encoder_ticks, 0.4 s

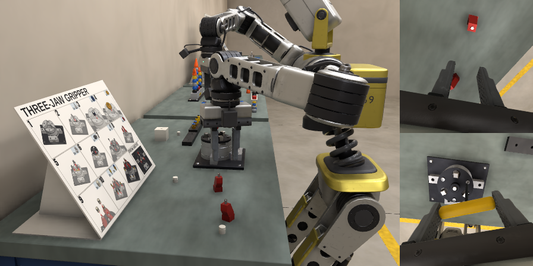R joints 128 22 -106 105 -56 82 56, 365 -42 1064, 0 0 -100, 33 -94 0, 79. L joints 116 82 -104 134 -79 96 -20, 296 300 980, 0 0 -100, -95 -30 0, 36. Torso joints 379. Base. Camera 242 1135 1257, 13 -96 -26, -99 -13 0
3500,2300,847,3243,1405,2979,2688,79,3369,2985,864,3577,1147,3139,1817,36,379,0,0,2048

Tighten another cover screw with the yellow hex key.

3440,2291,913,3227,1367,3023,2291,69,3367,2986,862,3577,1145,3137,1817,36,381,0,0,2048
